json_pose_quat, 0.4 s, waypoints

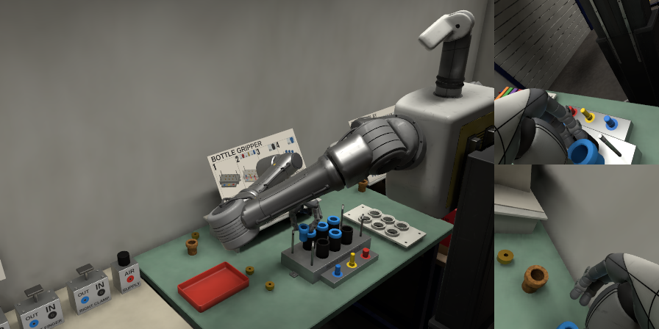R 710 -427 102, 0 0 -100, 83 56 0, 54, tips 13 16 134, 26 86 135, 7 86 135, -11 43 71. L 387 132 183, 0 1 -100, 60 80 1, 30, tips 15 -27 134, 26 -73 135, 7 -73 135, -11 -45 64. Base. Camera -484 1126 1016, 69 -59 -42, -66 -75 -1
{"right": {"position": [0.710, -0.427, 0.102], "rotation": [0.000, -0.468, -0.884, -0.001], "gripper": 0.054, "thumb": [0.013, 0.016, 0.134], "index": [0.026, 0.086, 0.135], "middle": [0.007, 0.086, 0.135], "ring": [-0.011, 0.043, 0.071]}, "left": {"position": [0.387, 0.132, 0.183], "rotation": [0.000, 0.314, 0.950, 0.003], "gripper": 0.030, "thumb": [0.015, -0.027, 0.134], "index": [0.026, -0.073, 0.135], "middle": [0.007, -0.073, 0.135], "ring": [-0.011, -0.045, 0.064]}, "base": [0.000, 0.000, 0.000]}

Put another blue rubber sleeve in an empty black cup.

{"right": {"position": [0.727, -0.450, 0.090], "rotation": [0.002, -0.467, -0.884, -0.002], "index": [0.025, 0.086, 0.135], "ring": [-0.011, 0.044, 0.071]}, "left": {"position": [0.361, 0.058, 0.176], "rotation": [-0.001, 0.427, 0.904, 0.001], "gripper": 0.015, "thumb": [0.012, -0.032, 0.133], "index": [0.025, -0.070, 0.135], "middle": [0.006, -0.072, 0.135]}}
